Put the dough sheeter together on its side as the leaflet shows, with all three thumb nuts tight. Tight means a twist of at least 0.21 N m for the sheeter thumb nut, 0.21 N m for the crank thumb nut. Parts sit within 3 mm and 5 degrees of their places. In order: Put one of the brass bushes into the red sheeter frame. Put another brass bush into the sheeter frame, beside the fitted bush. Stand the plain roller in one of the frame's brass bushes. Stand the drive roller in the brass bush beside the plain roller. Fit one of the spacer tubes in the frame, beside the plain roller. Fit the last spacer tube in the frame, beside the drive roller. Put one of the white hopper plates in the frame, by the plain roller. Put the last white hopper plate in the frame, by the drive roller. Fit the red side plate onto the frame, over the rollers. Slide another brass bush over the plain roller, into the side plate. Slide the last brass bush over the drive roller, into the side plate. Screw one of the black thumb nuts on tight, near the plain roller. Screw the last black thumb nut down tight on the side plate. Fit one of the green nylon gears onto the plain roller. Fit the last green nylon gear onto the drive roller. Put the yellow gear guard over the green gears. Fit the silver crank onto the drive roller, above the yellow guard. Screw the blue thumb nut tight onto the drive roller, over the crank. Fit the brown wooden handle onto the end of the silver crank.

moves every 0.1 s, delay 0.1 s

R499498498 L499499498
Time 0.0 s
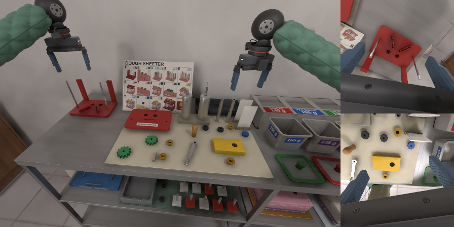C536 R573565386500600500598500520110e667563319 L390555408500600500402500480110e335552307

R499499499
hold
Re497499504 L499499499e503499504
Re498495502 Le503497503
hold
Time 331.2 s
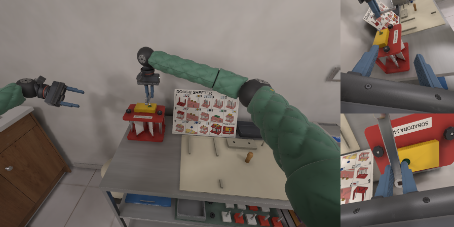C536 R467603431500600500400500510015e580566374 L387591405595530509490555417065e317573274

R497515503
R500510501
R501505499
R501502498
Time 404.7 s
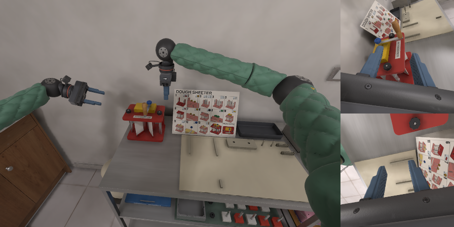C536 R492589410500600500509500600040e609559366 L412591408595531509490555417050e322583282

hold
R495499500500500500505
R483500501
R468502502
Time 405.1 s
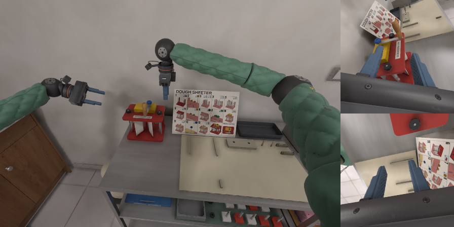C536 R490590410500600499509501600044e608559367 L412591408595531509490555417050e322583282

R455504503500500499497
R450506504
R449508503
R461514502
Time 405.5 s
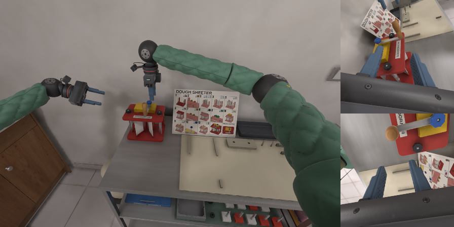C536 R472592412501600499509501600042e592560372 L412591408595531508490555417050e323583282

R477521501
R491527500
R498530499
R501530499
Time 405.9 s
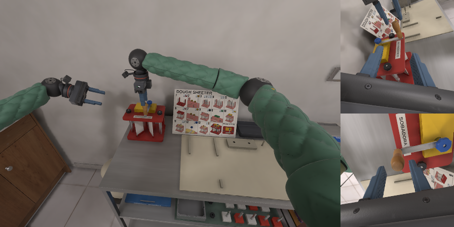C536 R463602413501600499509501600042e582564374 L413591408595531509490555417050e323583282

R502525500
R501516500
R501506499
R501499498500500500460
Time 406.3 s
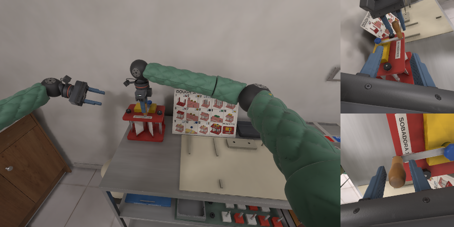C536 R462611413501600499509501600042e582570373 L412591408595531508490555417050e323583282

R502498498500500500460
R502498499500500500460
R502498500500500500468
hold
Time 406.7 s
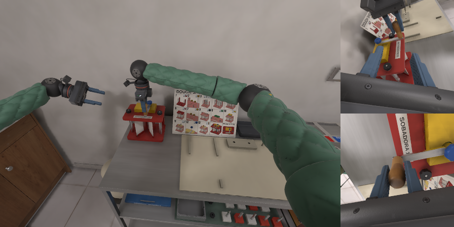C536 R462611413501600499509501600026e582570374 L413591408595531509490555417050e323583282

R501498499
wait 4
R501499499
R501500499
R501501499
R502502499
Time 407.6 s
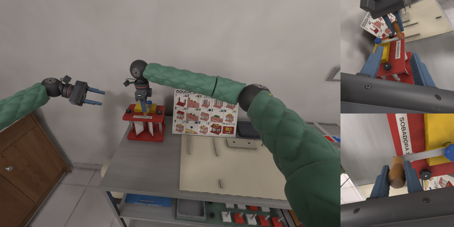C536 R462611413501600499508501600026e582570374 L412591408595531509490555417050e323583282

hold
R502503500
hold
hold
hold
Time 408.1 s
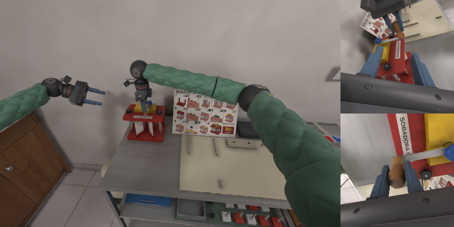C536 R462612413501600499508501600026e582571374 L412591409595531509490555417050e323583283

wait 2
R502502500
R502500500
hold
R501499500
hold
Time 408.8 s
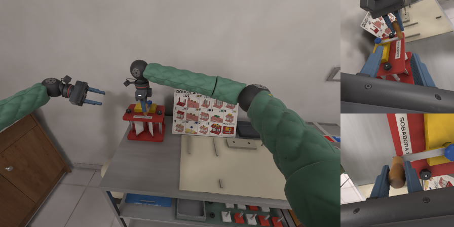C536 R462611413501600499509501600026e582571374 L412591408595531508490555417050e323583283

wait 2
R502499499
R502498499
R502497499
R501496499
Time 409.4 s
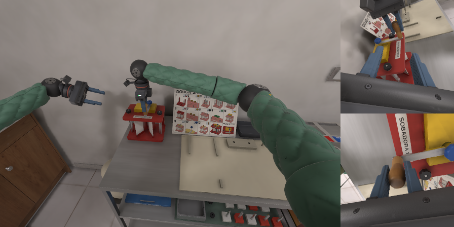C536 R462611413501600499509501600026e582571374 L412591408595531509490555417050e323583283

hold
R501496499
hold
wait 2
R501498499
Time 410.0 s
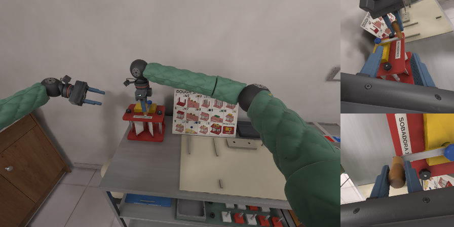C536 R462611413501600499508501600026e582570373 L413591408595531509490555417050e323583282

R501498499501500500516
hold
R502499499
R502500499
R502493499
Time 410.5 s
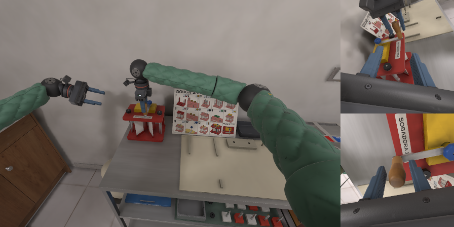C536 R462611413501600500508500600042e582570374 L412591408595531509490555417050e323583282

R501482499
R501469498
R501461498
R507458498
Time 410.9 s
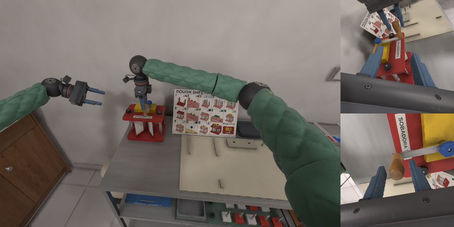C536 R462605413501600500508500600042e581568374 L412591408595531508490555417050e323583282

R516462497
R530472496
R543485495
R552493495
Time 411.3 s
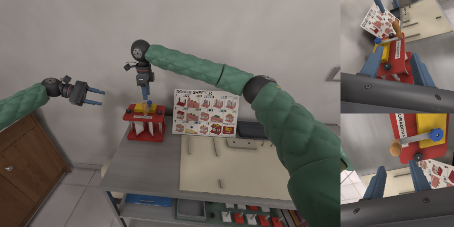C536 R469590412501600500508500600042e586561374 L413591408595530509490555417050e323583282

R553496495
R543497495
R529498496
R516499497
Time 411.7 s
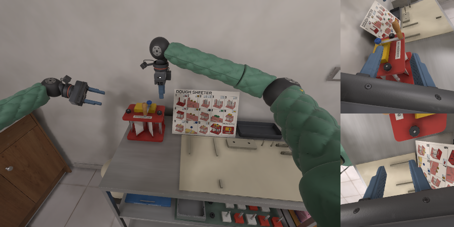C536 R488588411501600500508500600042e603562368 L412591408595531508490555417050e322583282

R507499498
hold
hold
hold
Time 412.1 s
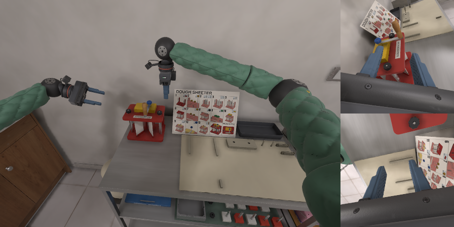C536 R492588410501600500508500600042e607563367 L412591408595531509490555417050e322583282

hold
hold
hold
hold
